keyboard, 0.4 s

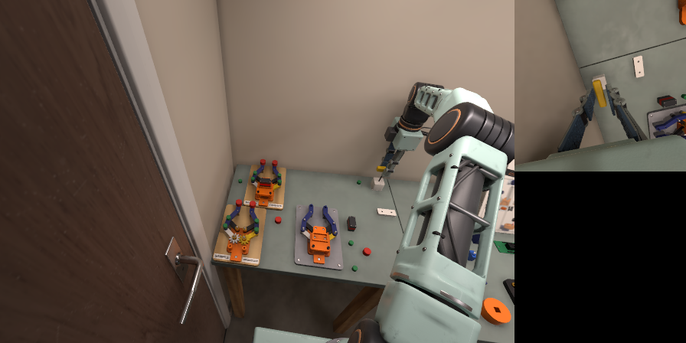R 457 629 612, 0 100 0, -14 0 -99, 27. Base. Camera 1536, 0 73 69, 100 0 0

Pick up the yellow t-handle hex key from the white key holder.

> d1 f1
